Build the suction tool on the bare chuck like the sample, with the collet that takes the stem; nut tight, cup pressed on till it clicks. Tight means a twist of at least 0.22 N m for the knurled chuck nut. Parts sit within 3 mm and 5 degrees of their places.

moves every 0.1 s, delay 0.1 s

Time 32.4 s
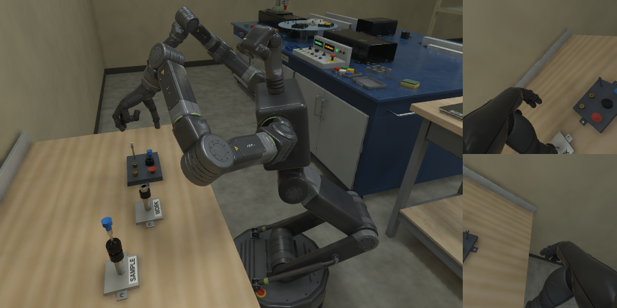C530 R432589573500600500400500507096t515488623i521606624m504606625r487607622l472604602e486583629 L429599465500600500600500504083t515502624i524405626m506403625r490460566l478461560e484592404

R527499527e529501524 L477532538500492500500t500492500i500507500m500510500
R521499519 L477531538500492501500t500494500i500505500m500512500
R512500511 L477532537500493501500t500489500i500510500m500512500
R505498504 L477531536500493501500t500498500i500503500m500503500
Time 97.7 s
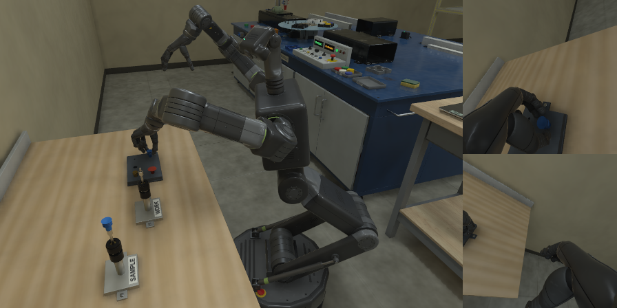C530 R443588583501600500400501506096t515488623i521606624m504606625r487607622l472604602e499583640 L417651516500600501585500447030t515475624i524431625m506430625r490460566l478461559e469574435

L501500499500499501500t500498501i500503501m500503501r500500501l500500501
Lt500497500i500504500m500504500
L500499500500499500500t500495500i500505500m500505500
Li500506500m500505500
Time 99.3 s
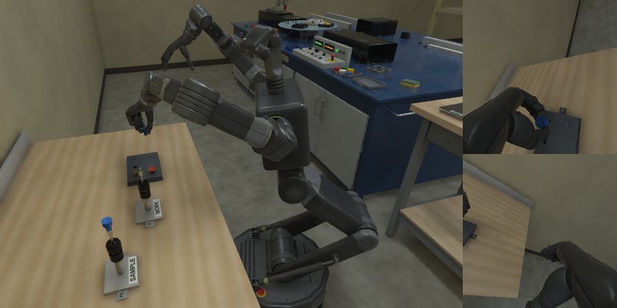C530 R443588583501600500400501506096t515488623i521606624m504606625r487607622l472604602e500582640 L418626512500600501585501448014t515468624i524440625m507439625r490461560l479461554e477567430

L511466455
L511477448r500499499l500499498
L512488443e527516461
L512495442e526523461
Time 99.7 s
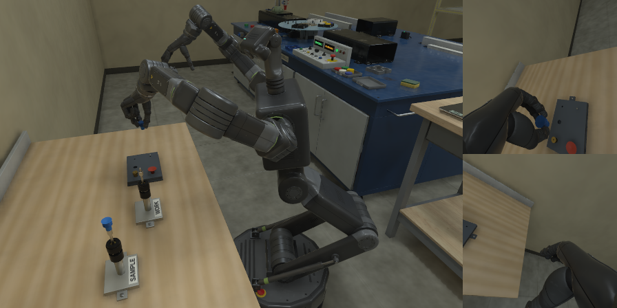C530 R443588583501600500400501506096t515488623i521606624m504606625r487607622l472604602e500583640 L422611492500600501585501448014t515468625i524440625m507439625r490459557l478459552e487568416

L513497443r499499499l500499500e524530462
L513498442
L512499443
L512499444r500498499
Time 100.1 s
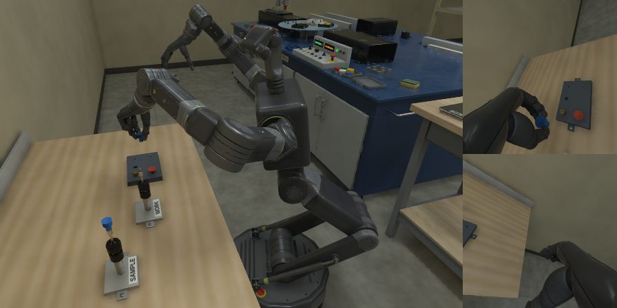C530 R443588583501600500400501506096t515488623i521606624m504606625r487607622l472604602e500582640 L427610468500600501585501448014t515468625i524440625m507439625r490458556l478458551e498579400

L511499445
L510500450499500500500
L509503458
L507506471
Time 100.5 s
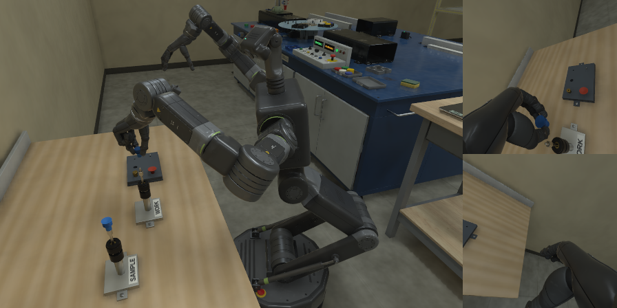C530 R443588582501600500400501506096t515488623i521606624m504606625r487607622l472604602e500582640 L430610446499600501585501448014t515468625i524440625m507439625r490457556l478458551e508591391

L504507484
L502505493
L502502499
L502501501
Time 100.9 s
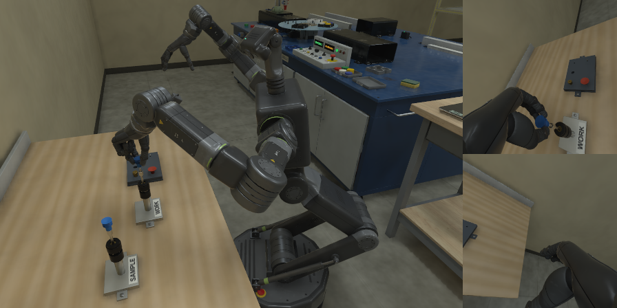C530 R443588582501600500400501506096t515488623i521606624m504606625r487607622l472604602e500582640 L432613439500600501585501448014t515468625i524440625m507439625r490457556l478458551e512597388

hold
L501499500
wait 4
L501498502
L501498503
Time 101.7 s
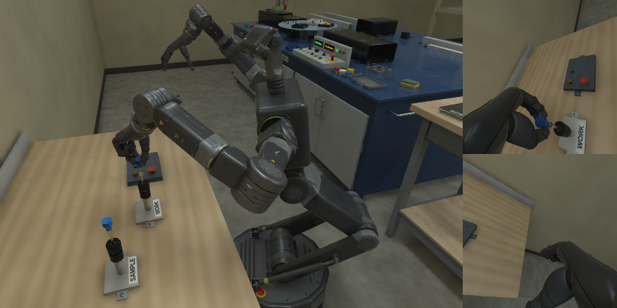C530 R443588582501600500400501506096t515488623i521606624m504606625r487607622l472604602e500582640 L432614439500600500585500448014t515468625i524440625m507439625r490457556l478458551e512597388

Lt502488496
hold
hold
hold
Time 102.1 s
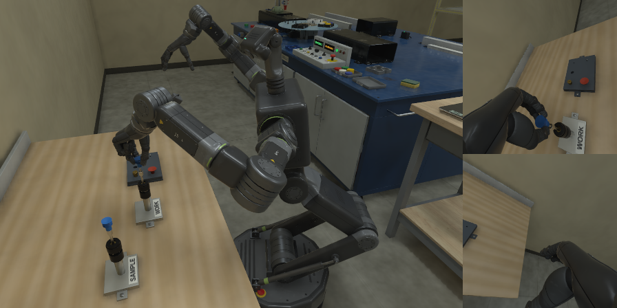C530 R443588582501600500400501506096t515488623i521606624m504606625r487607622l472604602e500582640 L432613440500600500585500448014t516468624i524440626m507439625r490457556l478458551e512597388

L501500500
L501502500
L501504501
L501504501
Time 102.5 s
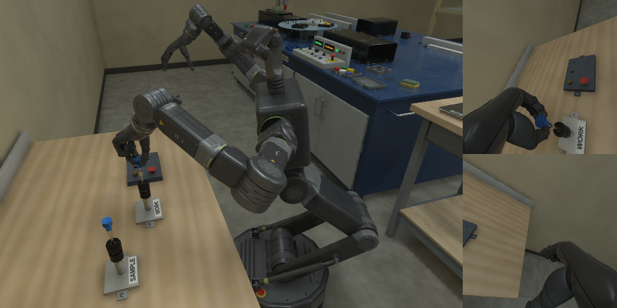C530 R443588582501600500400501506096t515488623i521606624m504606625r487607622l472604602e500582640 L432614440500600500585500448014t516468624i524440626m507439625r490457556l478458551e512597388

L501503500
L501501500
hold
hold
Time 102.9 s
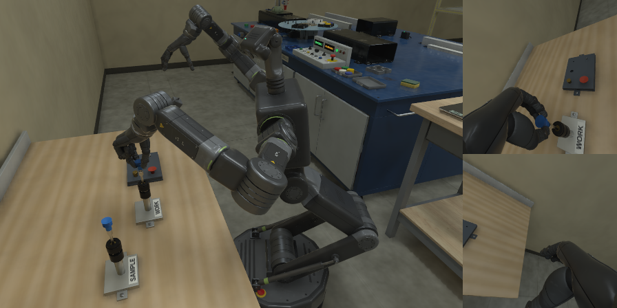C530 R443588582501600500400501506096t515488623i521606624m504606625r487607622l472604602e500582640 L432616440500600500585500448014t516468624i524440626m507439625r490457556l478458551e512598388

L502501501
L502503501
L502504501
L502504501
hold
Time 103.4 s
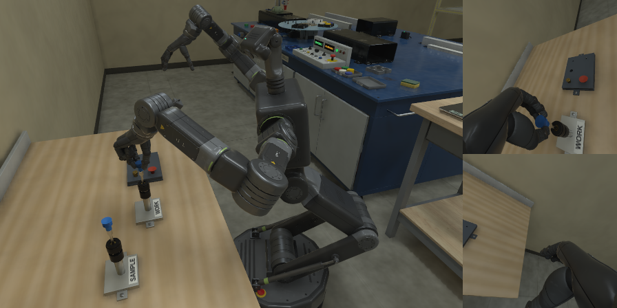C530 R443588582501600500400501506096t515488623i521606624m504606625r487607622l472604602e500582640 L432617440500600500585500448014t516468624i524440626m507439625r490457556l478458551e512599387

hold
L501501500
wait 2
L501499500
L501496500
L501494500
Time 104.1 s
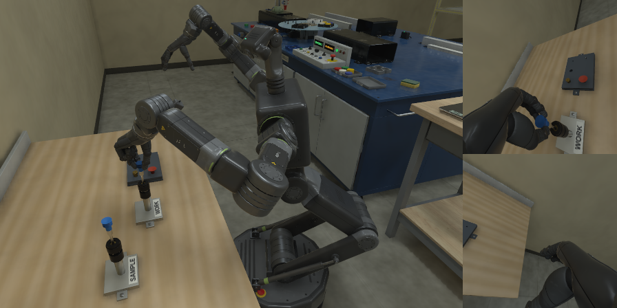C530 R443588583501600500400501506096t515488623i521606624m504606625r487607622l472604602e500582640 L432617440499600500585501448014t516468624i524440626m507439625r490457556l478458551e513599387

L501493500
L502494500
hold
L501498501
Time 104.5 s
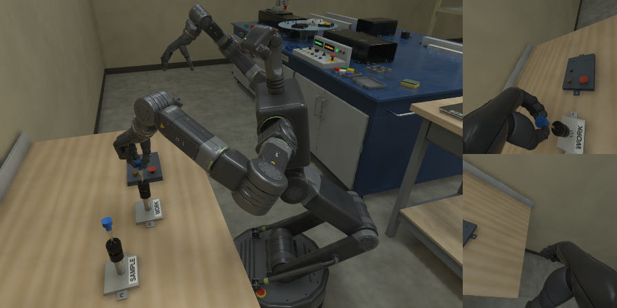C530 R443588582501600500400501506096t515488623i521606624m504606625r487607622l472604602e500582640 L432616440500600500585501448014t516468624i524440626m507439625r490457556l478458551e512598388

L501499501
hold
hold
L501501500
L501504500
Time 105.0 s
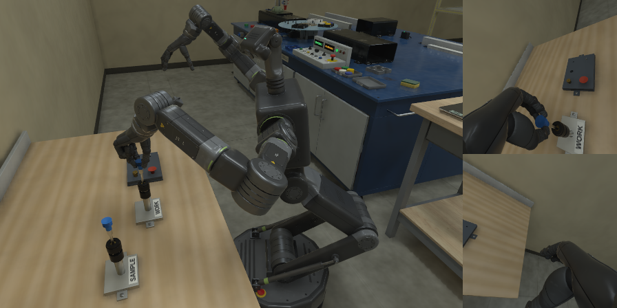C530 R443588582501600500400501506096t515488623i521606624m504606625r487607622l472604602e500582640 L432616440500600500585500448014t516468624i524440626m507439625r490457556l478458551e512598388

L501505501
L501504501t501493498i499504499m499504498
L501501501500499500500t500498500i500501500m500501500
L502500500500498500500t500501500i500499500m500499500
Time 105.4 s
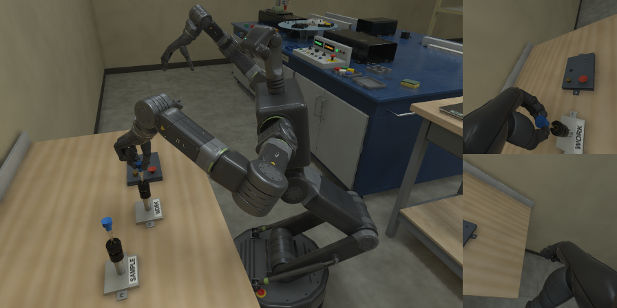C530 R443588582501600500400501506096t515488623i521606624m504606625r487607622l472604602e500582640 L432617440500600500585500448014t516468624i524440626m507439625r490457556l478458551e512599387

Lt500501500i500498500m501498500
L501498500500499500500t500502500i500498500m500498500
L501491500500499500500t500502500i500497500m500497500
L502482501t500506500i500493500m500493500r500501502l500501501
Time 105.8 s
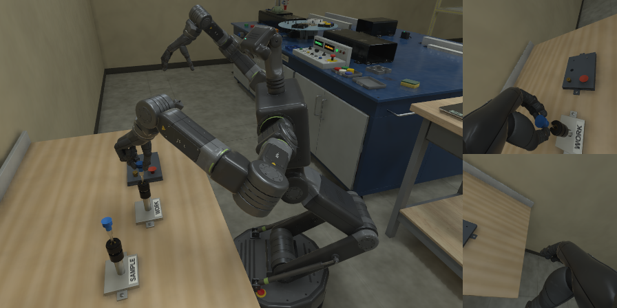C530 R443588582501600500400501506096t515488623i521606624m504606625r487607622l472604602e500582640 L432618440500600500586500450018t516470624i524437626m507437625r490457556l478458551e513599387

L503471502t500511500i500488500m500488500r500502506l501502505
L509464504t500515500i500485500m500485500r500501504l500501503
L523466508t500517500i499484500m500484500r500503504l501502503
L537474512t500511500r500502504l501502503e504504498
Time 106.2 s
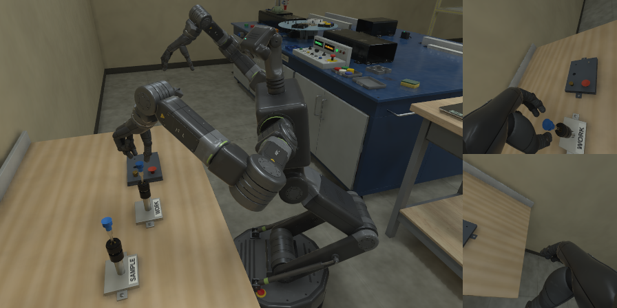C530 R443588582501600500400501506096t515488623i521606624m504606625r487607622l472604602e500582640 L433610440500600501587501450036t516479625i524427626m507427625r490458560l478460554e511596389

L543483513r500501505
L541490512
L531493509l500500501
L520496506l500500501
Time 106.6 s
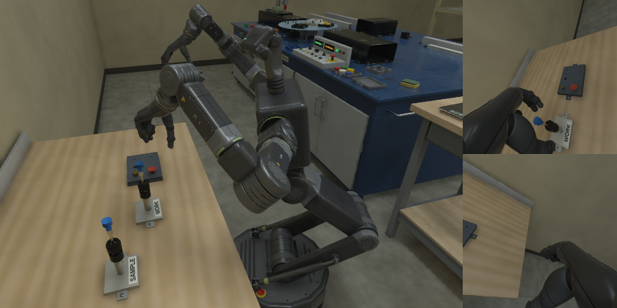C530 R443588582501600500400501506096t515488623i521606624m504606625r487607622l472604602e500582640 L449600445499600500587501450063t515492625i523414626m507414625r490460565l479462558e514598387

hold
Ll500499501
L500499501
hold
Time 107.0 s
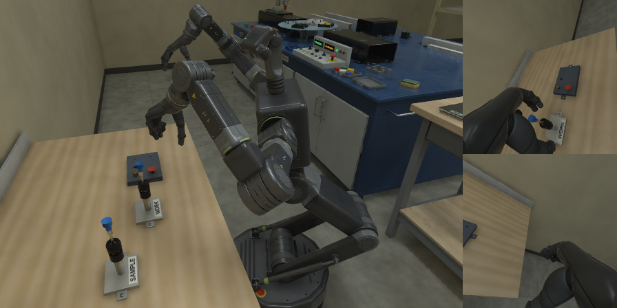C530 R443588583501600500400501506096t515488623i521606624m504606625r487607622l472604602e500582640 L454599446499600500587501450063t515492625i523414626m507414625r490460566l479462559e515598387

hold
hold
hold
hold
